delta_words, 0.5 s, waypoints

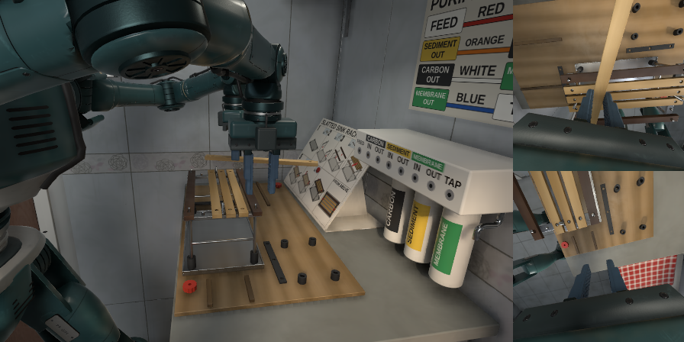R 12 197 518, 0 100 0, 99 0 17, 30. L -48 211 793, 1 100 1, -14 1 -99, 19. Base. Camera 432, 1 31 95, 100 -3 0

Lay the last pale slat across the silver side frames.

R right 0 L left 44 near 8 cw 34 close 19 B500500500
